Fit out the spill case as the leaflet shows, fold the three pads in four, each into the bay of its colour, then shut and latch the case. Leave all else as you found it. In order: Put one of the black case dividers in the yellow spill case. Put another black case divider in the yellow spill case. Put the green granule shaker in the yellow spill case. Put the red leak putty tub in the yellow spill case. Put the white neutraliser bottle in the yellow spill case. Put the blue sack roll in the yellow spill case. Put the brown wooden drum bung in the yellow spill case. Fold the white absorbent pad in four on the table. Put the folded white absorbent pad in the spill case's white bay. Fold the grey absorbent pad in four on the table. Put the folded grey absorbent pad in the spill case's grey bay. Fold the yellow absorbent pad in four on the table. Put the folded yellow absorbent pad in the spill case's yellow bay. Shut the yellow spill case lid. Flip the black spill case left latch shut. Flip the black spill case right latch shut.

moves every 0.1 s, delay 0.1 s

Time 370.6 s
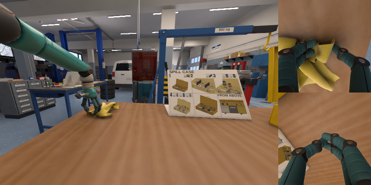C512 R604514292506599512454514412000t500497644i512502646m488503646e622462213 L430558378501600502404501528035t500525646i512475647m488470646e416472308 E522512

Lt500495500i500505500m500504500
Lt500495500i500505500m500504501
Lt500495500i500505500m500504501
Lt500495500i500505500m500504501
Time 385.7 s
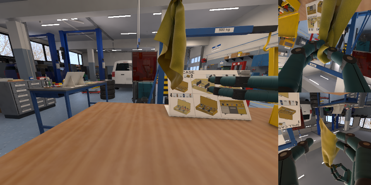C512 R550507307450500586414501450050t500466645i512533647m488533647e616521192 L526445328557558557421521558000t500503646i512492648m488486646e419411277 E522512

R490493513509504505500 L503481496502494499500e507497499
R489495513509503504500 L502484498502493499500
R490497513509503504500 L502485498502493499500e509497499
R491495513509503505500 L503482496502494499500e509498500
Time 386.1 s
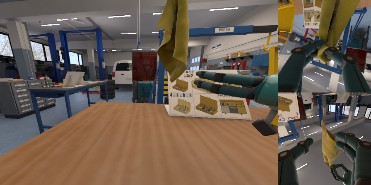C512 R546504313455485588411501454050t500466645i512533647m488533647e604535197 L526437327552557564416520550000t500503646i512492648m488486646e423408276 E522512

R492497512508503505500 L502485497501494500500
R492497511507503504500 L501487497502495500500
R494497508505502503500 L501488497502496499500
R496498505503501502500 L501493499501497499500e504500501
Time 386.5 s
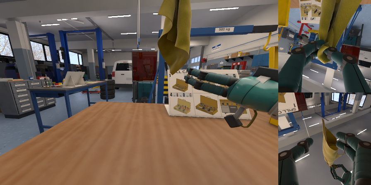C512 R542502318460471587409500458050t500466645i512533647m488533647e593543202 L527430325546554570412519543000t500503646i512492648m488486646e426406274 E522512

R498500503502501501500 L501497500
hold
hold
hold
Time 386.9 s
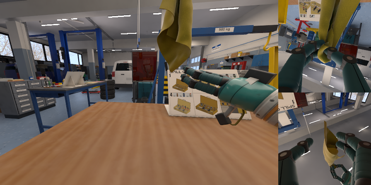C512 R541501320462468587409500460050t500466645i512533647m488533647e589545203 L527428325545554572411520541000t500503646i512492648m488486646e427406275 E522512

hold
hold
R500500500
hold
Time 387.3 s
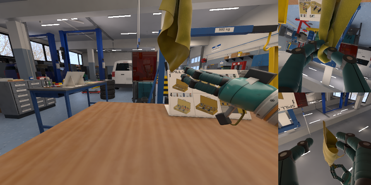C512 R541501320462468587409500460050t500466645i512533647m488533647e589545203 L527428325545553572411520541000t500503646i512492648m488486646e427406275 E522512

hold
hold
hold
hold
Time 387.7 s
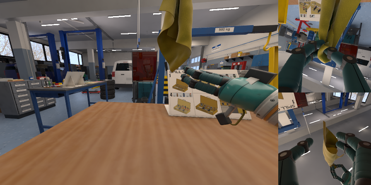C512 R541501320462468587409500460050t500466645i512533647m488533647e589545203 L527428325545553572411520541000t500503646i512492648m488486646e427406275 E522512

hold
hold
hold
hold
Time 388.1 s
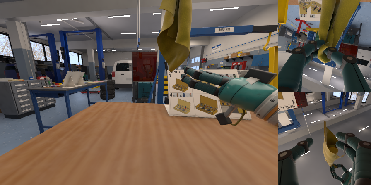C512 R541501320462468587409500460050t500466645i512533647m488533647e589545203 L527428325545553572411520541000t500503646i512492648m488486646e427406275 E522512

hold
hold
hold
hold
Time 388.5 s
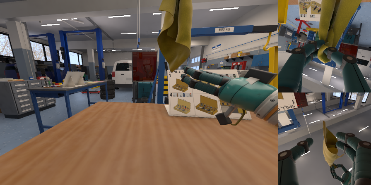C512 R541501320462468587409500460050t500466645i512533647m488533647e589545203 L527428325545553572411520541000t500503646i512492648m488486646e427406275 E522512

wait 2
R498498503
R496496507
R495494511
R494494513
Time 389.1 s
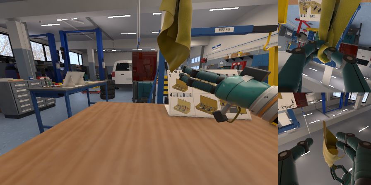C512 R540500322462468587409500460050t500466645i512533647m488533647e589545205 L527428325545553572411520541000t500503646i512492648m488486646e427406275 E522512

R493493514
R493492514
R493492514
R494493514500500499500
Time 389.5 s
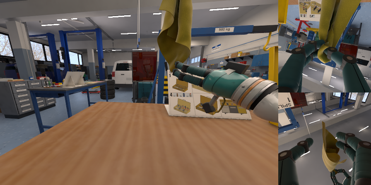C512 R537497328462468587409500459050t500466645i512533647m488533647e586544212 L527428325545553572411520541000t500503646i512492648m488486646e427406275 E522512

R493494514
R493495515
R493495513
R494495510
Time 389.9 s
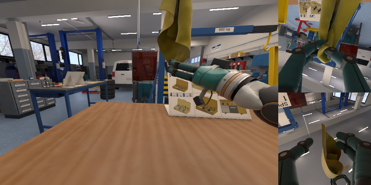C512 R534494335461468586409501459050t500466645i512533647m488533647e584542219 L527428325545553572411520541000t500503646i512492648m488486646e427406275 E522512

R496496508
R497497506
hold
R499500501
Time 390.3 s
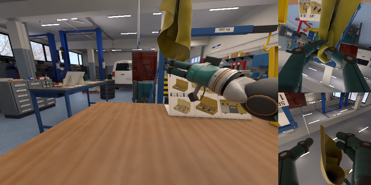C512 R532493338461468586409501459050t500466645i512533647m488533647e581540223 L527428325545553572411520541000t500503646i512492648m488486646e427406275 E522512

R500500500
hold
Rt500504500i500496500m500495500
Rt500505500i500495500
Rt500505500i500495500m500494500
Rt500505500i500495500m500494500
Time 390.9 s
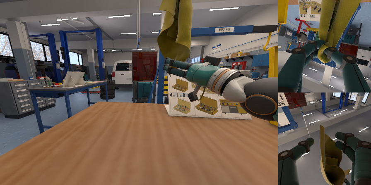C512 R532493338461468586409501459044t500469645i512530647m488530647e581540223 L527428325545553572411520541000t500503646i512492648m488486646e427406275 E522512

Rt500505500i500495500m500494500
Rt500505500i500495500m500494500
Rt500505500i500495500m500494500
Rt500505500i500495500m500494500
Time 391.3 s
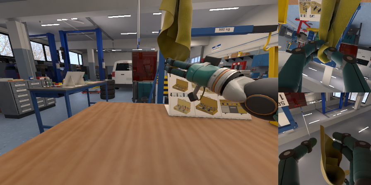C512 R532493338461468586409501459032t500475645i512524647m488523647e581540223 L527428325545553572411520541000t500503646i512492648m488486646e427406275 E522512

Rt500505500i500495500m500494500
Rt500505500i500495500m500494500
Rt500505500i500495500m500494500
Rt500505500i500495500m500494500
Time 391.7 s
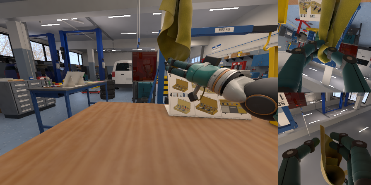C512 R532493338461468586409501459019t500481645i512519647m488516647e581540223 L527428325545553572411520541000t500503646i512492648m488486646e427406275 E522512

Rt500505500i500495500m500494500
Rt500505500i500495500m500494500
Rt500505500i500495500m500494500
Rt500505500i500495500m500494499
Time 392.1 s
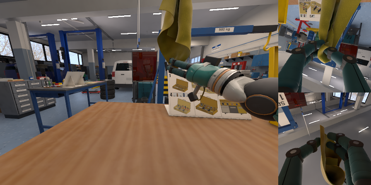C512 R532493338461468586409501459009t500486645i512514647m488510647e581540223 L527428325545553572411520541000t500503646i512492648m488486646e427406275 E522512

Rt500505500i500495500
Rt500505500i500495500m500494500
Rt500505500i500494500
Rt500506499i500494499
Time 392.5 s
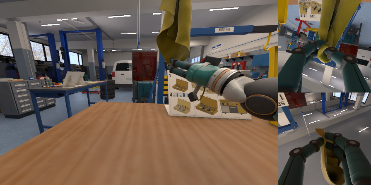C512 R532493338461468586409501459000t500492646i512508647m488505647e581540223 L527428325545553572411520541000t500503646i512492648m488486646e427406275 E522512

Rt500502499i500493499
Rt500509496i500494497m500491496
Rt500515493i500490495m500487494
Rt500520490i500487493m500484492
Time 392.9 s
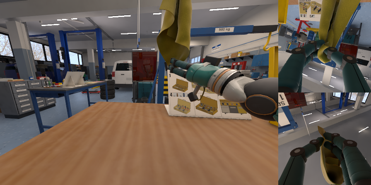C512 R532493338461468586409501459000t500491647i512505648m488505649e581540223 L527428325545553572411520541000t500503646i512492648m488486646e427406275 E522512

Rm500484492
hold
hold
hold
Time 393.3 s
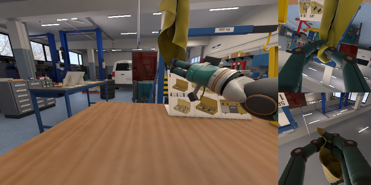C512 R532493338461468586409501459000t500493646i512504647m488504648e581540223 L527428325545553572411520541000t500503646i512492648m488486646e427406275 E522512

hold
hold
hold
hold
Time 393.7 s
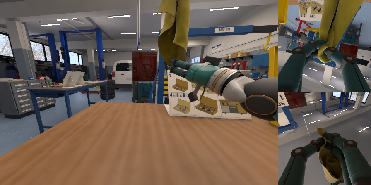C512 R532493338461468586409501459000t500493646i512504647m488504648e581540223 L527428325545553572411520541000t500503646i512492648m488486646e427406275 E522512

hold
hold
hold
hold
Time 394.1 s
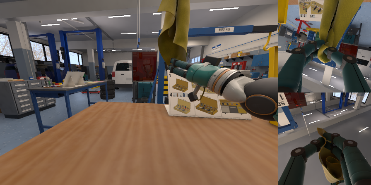C512 R532493338461468586409501459000t500493646i512504647m488504648e581540223 L527428325545553572411520541000t500503646i512492648m488486646e427406275 E522512

hold
hold
hold
hold
hold
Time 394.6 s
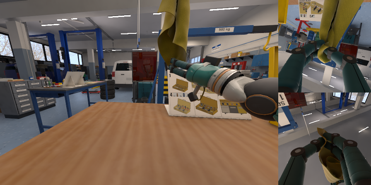C512 R532493338461468586409501459000t500493646i512504647m488504648e581540223 L527428325545553572411520541000t500503646i512492648m488486646e427406275 E522512

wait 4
R502497500497501499500 L495504503500501501500
R505493499494503498500 L489508506500502501500
R507490497491506497500 L484513509501503501500
R509489496489507496500 L481516510501504501500
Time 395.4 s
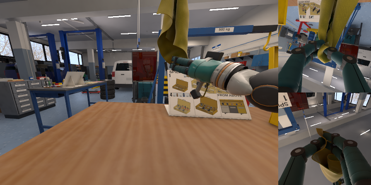C512 R534491338463472589408500461000t500493646i512504647m488504648e581540224 L525430327545554571411519542000t500503646i512492648m488486646e424408276 E522512

R510488497488508496500 L479517511501505501500
R510486498487508496500 L478517511502505501500
R510486497487508496500 L478518511501504501500e476512502
R510486497488508496500e498486518 L479517510501504501500
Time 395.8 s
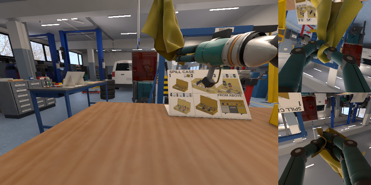C512 R539486336474494596404500474000t500493646i512504647m488504648e579539227 L515438332550553569415516549000t500503646i512492648m488486646e414414279 E522512

R508487497488507496500e498484521 L480517510501504502500
R508489498487508496500 L479519512501504502500
R507485498488508496500 L480517511502505501500
R506485499488508496500 L481519510501505501500
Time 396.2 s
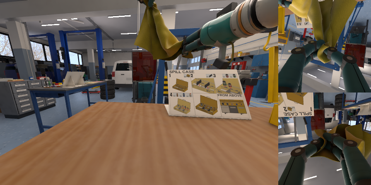C512 R543480335485513598401502485000t500493646i512504647m488504648e578532236 L506446336553553566418514555000t500503646i512492648m488486646e403420280 E522512

R505486499488508495500 L485523508502505501500
R504487500488509495500 L490526507503505501500
R502488500489510496500 L495527505503505500500
R501488501489510496500 L499528502503504499500e492510502
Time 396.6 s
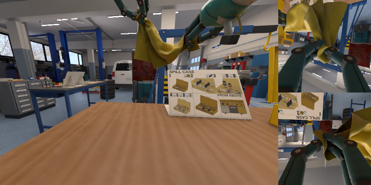C512 R545475335499530595400507497000t500494646i512504647m488504648e578519247 L500456340557551564422510562000t500503646i512492648m488486646e395427280 E522512

R500488501489510495500 L501529501504504499500e497509504
R498488500490510495500 L504528501504504500500e499509506
R497489501490510496500 L505530502503504500500e500511508
R496486502490510496500 L506529502504505499500
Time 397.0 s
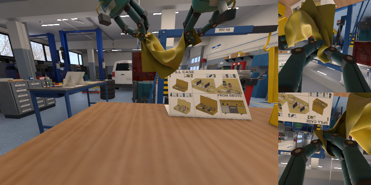C512 R545470335516545588402515511000t500494646i512504647m488504648e574505256 L502469341562547563426507567000t500503646i512492648m488486646e394432282 E522512

R495485503490510495500 L505528501504504499500
R496487503489510495500 L504529501504504499500
R495486503490510496500e495453509 L506529501504504499500
R494487503490510496500e511436503 L507529502503504499500
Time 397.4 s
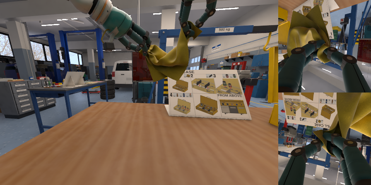C512 R544465336531555578405523521000t500494646i512504647m488504648e566490262 L504480341566543562430505571000t500503646i512492648m488486646e394438287 E522512

R498488502491510496500e508438500 L506526502503504499500
R500490502491508497500e496453498 L504521501503504500500
R498492502493506498500e492466498 L503516500503503500500
R498492501496504498500e493476498 L502511500
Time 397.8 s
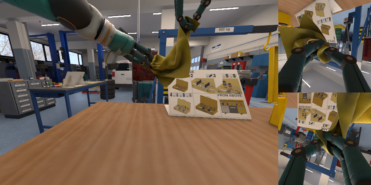C512 R543460337545563564411532531000t500494646i512504647m488504648e567466263 L506492342570540559435502576000t500503646i512492648m488486646e395445292 E522512

Re497489500 L501508500
R500498500499500500500
hold
hold
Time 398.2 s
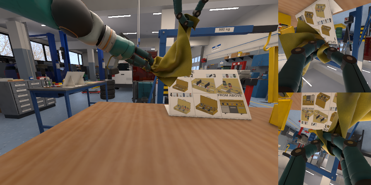C512 R543458337548564559412535533000t500494646i512504647m488504648e566459263 L507495342571539559435501576000t500503646i512492648m488486646e396448293 E522512

hold
hold
hold
Lt500486492i500516493
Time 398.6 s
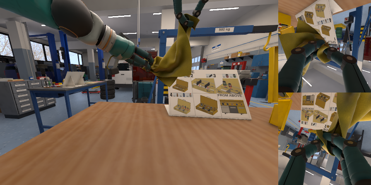C512 R543458337548564559412535533000t500494646i512504647m488504648e566459263 L507495342571539559435501576000t500503646i512492648m488486646e396448293 E522512

L500499499t500497496i500506496m500501499
L499499498t500517500i500487499m500488501
L499499497t500527501i500479499m500480501
L498499497t500529501i500475500m500480501
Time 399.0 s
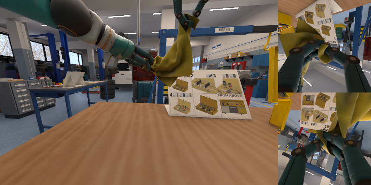C512 R543458337548564559412535533000t500494646i512504647m488504648e566459263 L507494341571539559435501576002t500507645i512491647m488484646e395448293 E522512

L498498497t500520500i500481499m500488500
hold
L498499497501500500500
L493498492502500499500i500498500
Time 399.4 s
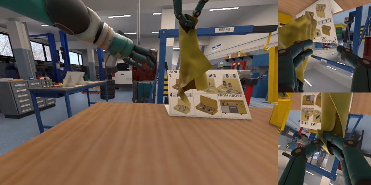C512 R543458337548564559412535533000t500494646i512504647m488504648e566459263 L506494340571538559435501576054t500536646i512466646m488465647e395447292 E522512

L489498487502500498500
L491501482503500496500
L497504479505500495500
L506511479506499494500
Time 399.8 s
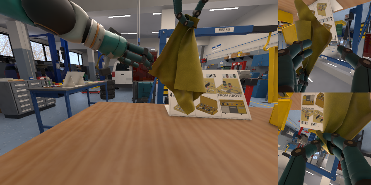C512 R543458337548564560412535533000t500494646i512504647m488504648e566459263 L503494333572533561435500576055t500537646i512465646m488465646e390450290 E522512

L514516480506498493500
L518518481506498492500e523525523
L518518481507499492500e527527523
L516517482506499493500e526530520
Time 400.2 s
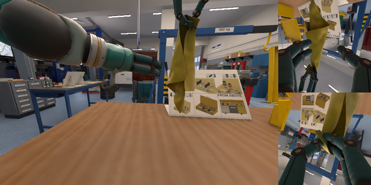C512 R543458337548564559412535533000t500494646i512504647m488504648e566459262 L507499326573521565434500575055t500537646i512464646m488465646e395459297 E522512

L513517484505498494500
L510512488505499495500
L507510492503499497500
L504506496
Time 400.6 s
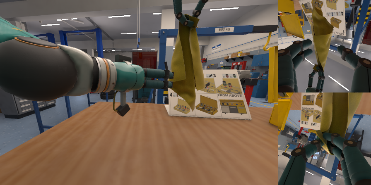C512 R543458337548564559412535533000t500494646i512504647m488504648e565459263 L513505319573509567432500574055t500537646i512464646m488465646e405472304 E522512

hold
hold
hold
hold
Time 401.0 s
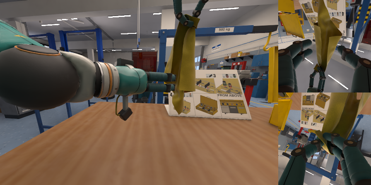C512 R543458337548564559412535533000t500494646i512504647m488504648e566459263 L514507318573507568432500573055t500537646i512464646m488465646e408474305 E522512

hold
hold
hold
hold
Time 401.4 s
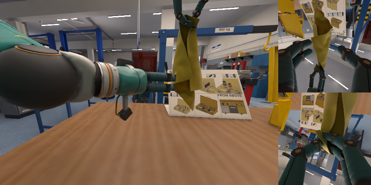C512 R543458337548564559412535533000t500494646i512504647m488504648e566459263 L514507318573507568432500573055t500537646i512464646m488465646e408474305 E522512

hold
hold
hold
hold
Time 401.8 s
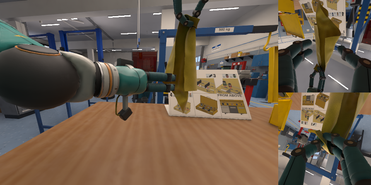C512 R543458337548564559412535533000t500494646i512504647m488504648e566459263 L514507318573507568432500573055t500537646i512464646m488465646e408474305 E522512

hold
hold
hold
hold
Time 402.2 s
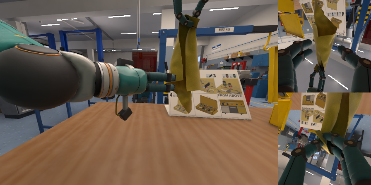C512 R543458337548564559412535533000t500494646i512504647m488504648e566459263 L514507318573507568432500573055t500537646i512464646m488465646e408474305 E522512

hold
hold
hold
hold
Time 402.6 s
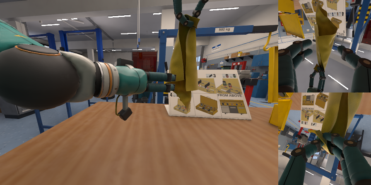C512 R543458337548564559412535533000t500494646i512504647m488504648e566459263 L514507318573507568432500573055t500537646i512464646m488465646e408474305 E522512

hold
hold
hold
hold
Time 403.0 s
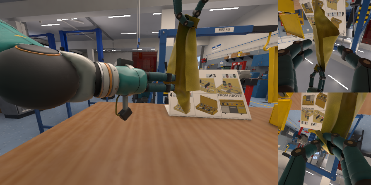C512 R543458337548564559412535533000t500494646i512504647m488504648e566459263 L514507318573507568432500573055t500537646i512464646m488465646e408474305 E522512

hold
hold
hold
hold
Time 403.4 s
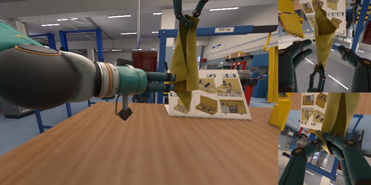C512 R543458337548564559412535533000t500494646i512504647m488504648e566459263 L514507318573507568432500573055t500537646i512464646m488465646e408474305 E522512

hold
hold
hold
hold
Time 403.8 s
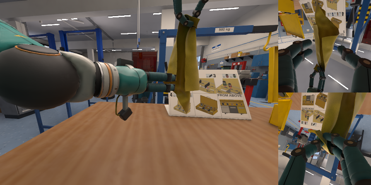C512 R543458337548564559412535533000t500494646i512504647m488504648e566459263 L514507318573507568432500573055t500537646i512464646m488465646e408474305 E522512

hold
hold
hold
hold
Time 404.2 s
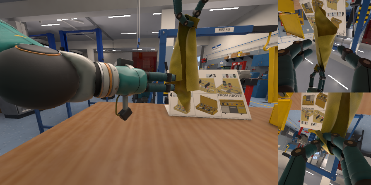C512 R543458337548564559412535533000t500494646i512504647m488504648e566459263 L514507318573507568432500573055t500537646i512464646m488465646e408474305 E522512

hold
hold
hold
hold
